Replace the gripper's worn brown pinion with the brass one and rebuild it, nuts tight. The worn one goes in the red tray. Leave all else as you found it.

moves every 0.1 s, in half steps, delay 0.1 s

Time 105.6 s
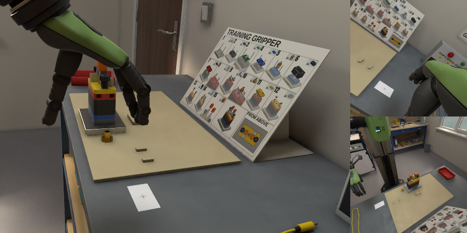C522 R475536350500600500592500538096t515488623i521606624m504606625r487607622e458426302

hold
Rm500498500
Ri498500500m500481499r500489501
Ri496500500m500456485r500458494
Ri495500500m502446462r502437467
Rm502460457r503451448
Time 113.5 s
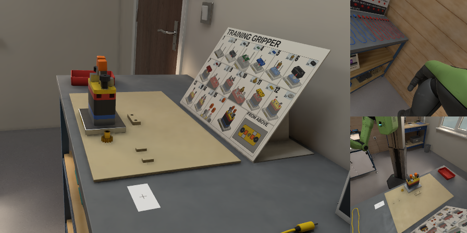C522 R410524278500600500568500426028t515517624i515576625m506544574r490540566e342524315

B500500545
B500500552
B500500558
B500500565
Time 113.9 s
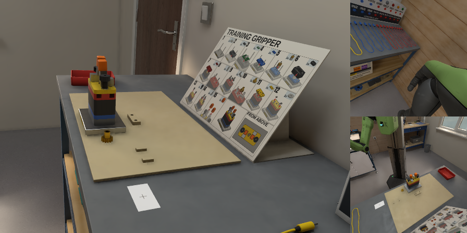C522 R426524293500600500578500437028t515517624i515576625m506544574r490540566e354524321

R501498502 B500500570
B500500575
B500500578
B500500581
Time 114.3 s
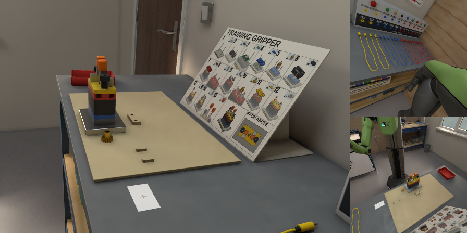C522 R446524321500600500589500455028t515517624i515576625m506544574r490540566e370524332

B500500582
B500500584
B500500583
B500500581
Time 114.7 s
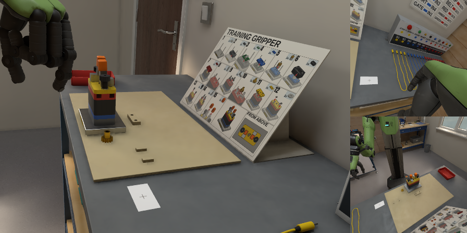C522 R460524356500600500598500478028t515517624i515576625m506544574r490540566e384524349

B500500579
B500500576
B500500573
B500500567
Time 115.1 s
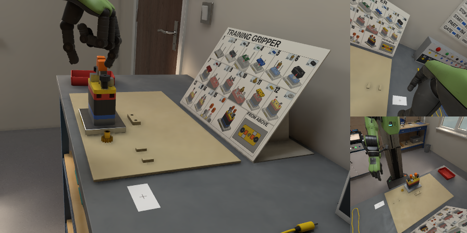C522 R466524391500600500600500502028t515517624i515576625m506544574r490540566e393524367

B500500561
B500500554
B500500547
B500500539
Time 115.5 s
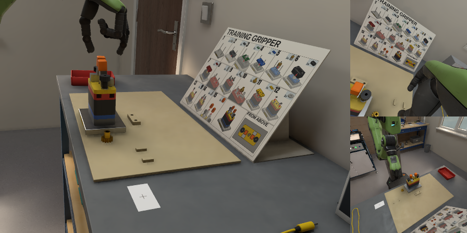C522 R464524419500600500598500519028t515517624i515576625m506544574r490540566e397524381

R499500498 B500500530
B500500521
B500500513
R499500498
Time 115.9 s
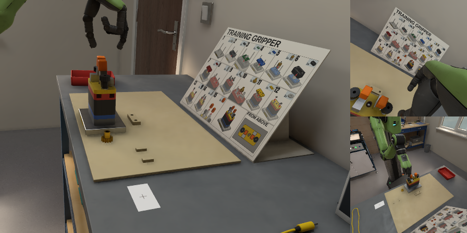C522 R462524431500600500596500527028t515517624i515576625m506544574r490540566e398524387

R499500498500500500500
hold
hold
hold
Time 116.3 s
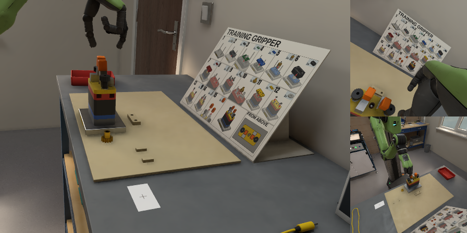C522 R462524432500600500596500528028t515517624i515576625m506544574r490540566e398524387

R494518514500494500500
R487534527502488499500
R486544529502488499500
R489546524500490500500
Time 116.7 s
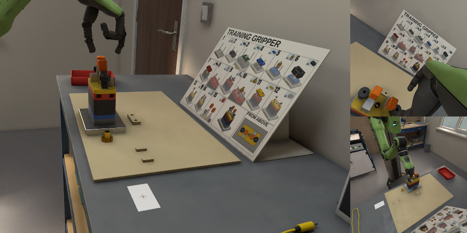C522 R460530436500600500594500534028t515517624i515576625m506544574r490540566e394526388

R494546516500492500500
R498538507
R499522502
R498508501
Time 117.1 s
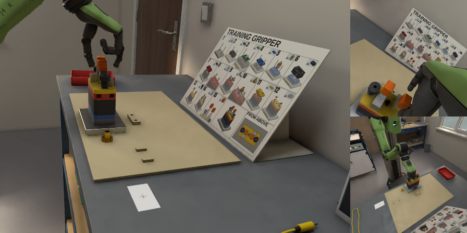C522 R459538438500600501593500537028t515517624i515576625m506544574r490540566e390529387

R499502502500500500500
hold
R500498500t500504500i500496500
Rt500505500i500495500
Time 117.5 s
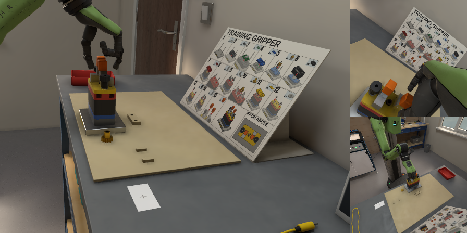C522 R459538438500600501593500537027t515518624i515575625m506544574r490540566e390529387

Ri500495500
Rt500504500i500495500
Rt500503500i500495500
Rt500503500i500495500
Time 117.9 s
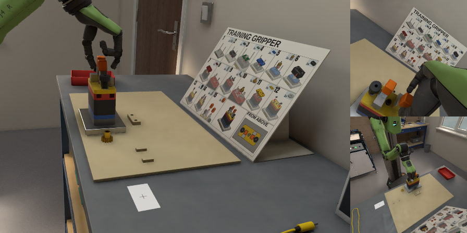C522 R459538438500600501593500537018t515523624i515569625m506544574r490540566e390529387

Rt500503500i500495500
Rt500504500i500495500
Rt500504500i500495500
Rt500504500i500495500
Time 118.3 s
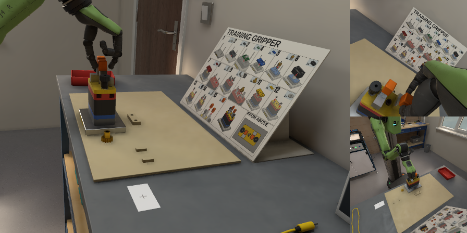C522 R459538438500600501593500537011t515527624i515563626m506544574r490540566e390529387

Rt500504500i501495500
Rt500499500i501494500
Rt500503499i500496499r500500499
Rt501510498i501492497m500500497r500500497
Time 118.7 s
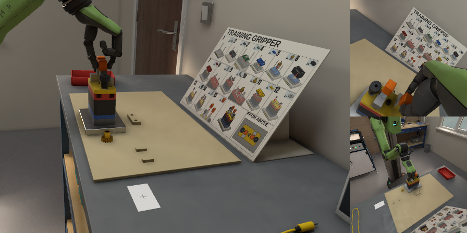C522 R459538438500600501593500537010t515527624i516559626m506544574r490540566e390529387

Rt501516496i502488495
Rm500500497r500500497
Rt501516495i502486495m500500497r500500497
R500498500t501515496m500500497
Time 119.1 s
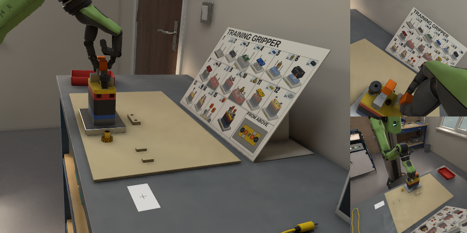C522 R459538438500600501593500537007t515530624i516559625m506544571r490540562e390529387

R501494502m500500497r500500497
R501486502
R498480501m500500497r500501497
R498472501
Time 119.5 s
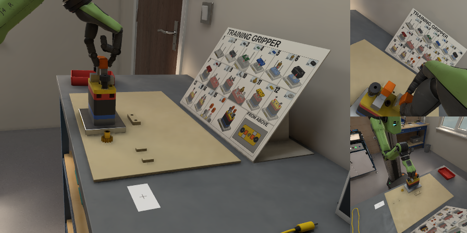C522 R459535438500600501593500537007t515530624i516559625m506544567r490541559e391528388

R500466500
R500466500500502500500m500500497r500501498
R500472500
R500484500
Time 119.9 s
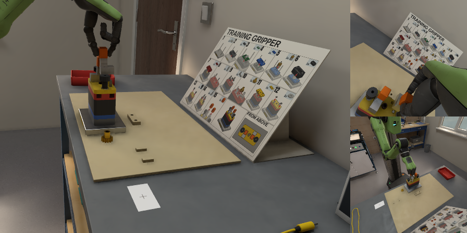C522 R459529438500600501593500536007t515530624i516559625m506544564r490542556e394526390

R500494500
hold
hold
R525500494500506500500
R555502488500514500500
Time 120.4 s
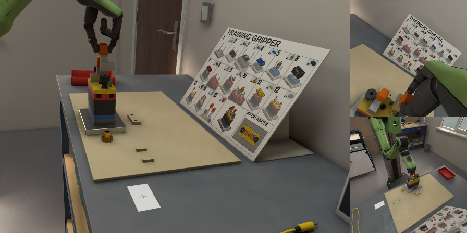C522 R459528438500600501593500536007t515530624i516559625m506544564r490542556e395525390

R580508482500520500500
R592518480500520500500
R590538479499518498500
R580560480499514498500
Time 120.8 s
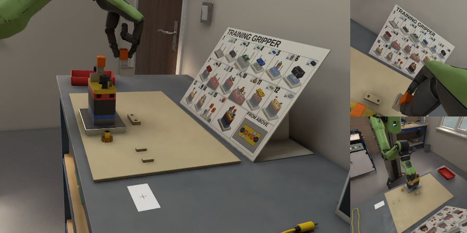C522 R477531434499600500597501523007t515530624i516559625m506544564r490542556e404519388

R568574484499510498500
R561582486501506498500
R545586489
R529586491
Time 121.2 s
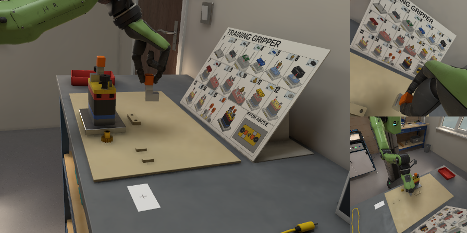C522 R491547431499600501599501517007t515530624i516559625m506544564r490542556e407516388

R513578494499498498500
R503566497499496498500
R499546498
R500528500
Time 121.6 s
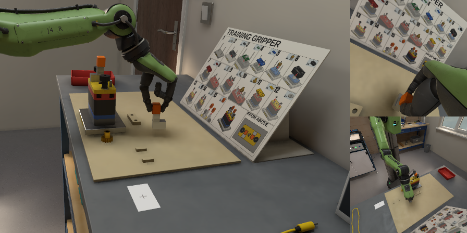C522 R494563430499600500598500518007t515530624i516559625m506544564r490542556e406517388

R498512501
R498504501
R498502501500500500500
hold
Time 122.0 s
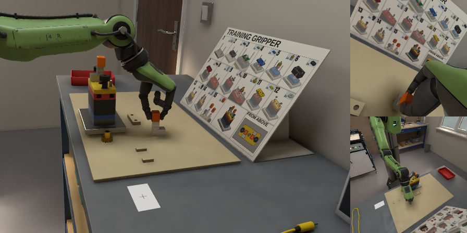C522 R494565430500600501598500519007t515530624i516559625m506544564r490542556e406517388

R500502500t502512497i502490497m500501499r500501500
Rt501504499i501496499m500500499
Rt500499500i500501500m500499500r500499500
Rt500498500i500502500m500499501r500499500
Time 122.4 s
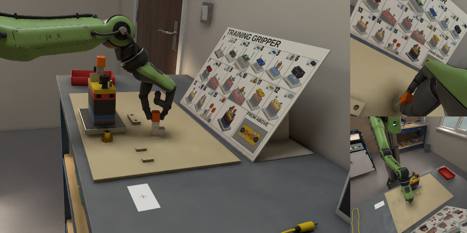C522 R494565430500600501598500519009t515529624i516561626m506544563r490543556e406517388

Rt500496500i499503500
Rt500496500i499503500
Rt500489500i499513500m500501504r500499504
Rt500491500i500513500m500500504r500498506
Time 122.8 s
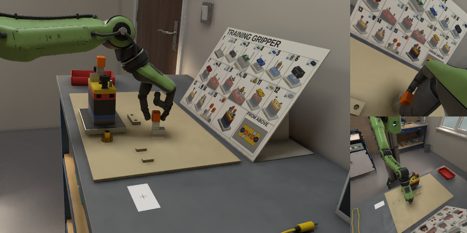C522 R494566430500600501598500519017t515523624i515567626m506544565r490542557e406517388

Rt500494500r500499507
Rm500499507r500500506
Rm500500506r500500504
Rm500500505
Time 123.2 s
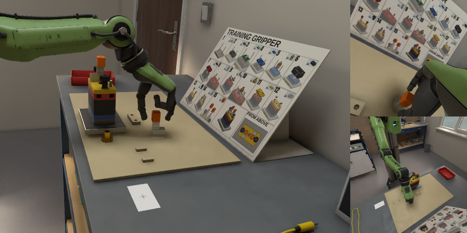C522 R494566430500600501598500519028t515517624i515576626m506543572r490540565e406517388

hold
hold
R500494500
R498470501500502500500
R494444502502506499500
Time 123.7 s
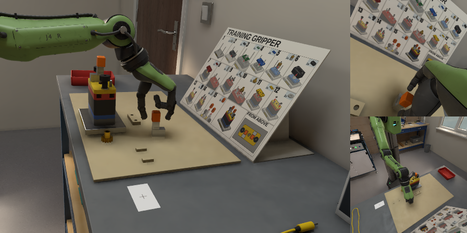C522 R494563430500600501598500518028t515517624i515576626m506544574r490540566e406517388

R476422511504506501500
R458412519504502501500
R445408525504500501500
R442408528505498503500
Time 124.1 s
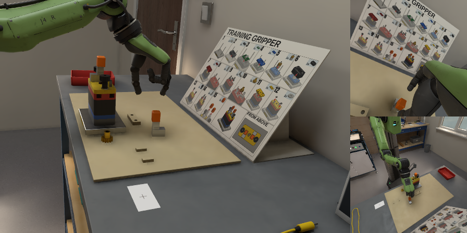C522 R486545434500600505599499516028t515517624i515576626m506544574r490540566e404519387

R433416533505494503500
R424430538505488503500
R410456542503480503500
R401478547505476503500
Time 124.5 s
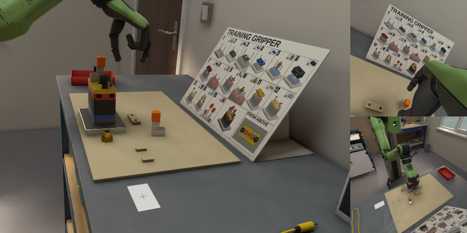C522 R470530441499600508597499524028t515517624i515576626m506544574r490540566e399522391

R411504544505476503500
R429522536503480503500
R459538523503488503500
R485546511
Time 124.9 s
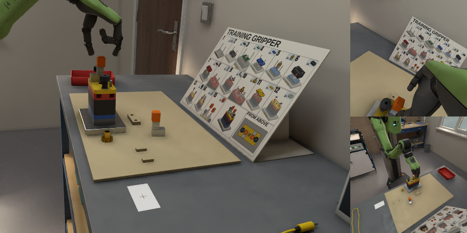C522 R455534448496599510593500537028t515517624i515576626m506544574r490540566e388528394

R497532503
hold
hold
hold
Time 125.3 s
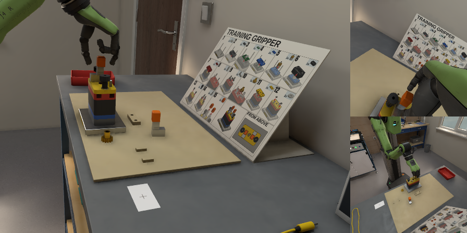C522 R455538448496599511593500537028t515517624i515576626m506544574r490540566e387529393

hold
Rt500504500i500495500
Rt500505500i500494500
R500500500t500505500i500494500
Rt500504500i500494500
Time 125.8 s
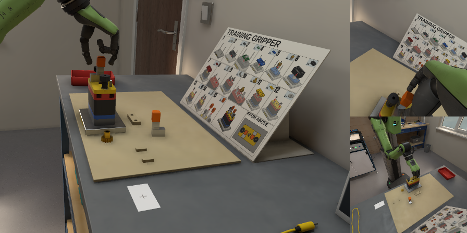C522 R455538448496599511593500537022t515521624i515572626m506544574r490540566e387529393

Rt500504500i500494500
Rt500504500i500493500
Rt500504500i500493500
Rt500504500i501493500
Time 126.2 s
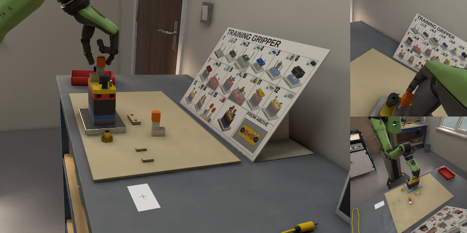C522 R455538448496599511593500537014t515525624i515564626m506544574r490540566e387529393

Rt500505500i501493500
Rt500505500
Rt500503499i500494498
Rt500508498i501489496m500500498r500500498
